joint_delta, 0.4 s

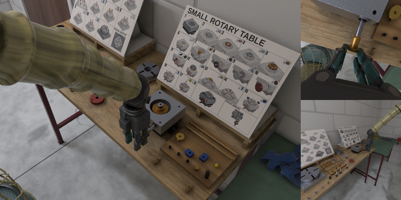R joints 159 49 -15 115 119 42 20, 556 -566 924, 0 0 -100, -8 -100 0, 28. Torso joints 655. Base. Camera 181 -946 1650, 53 45 -71, 65 -76 0

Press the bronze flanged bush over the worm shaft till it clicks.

R497501505495502503498490 B500500500
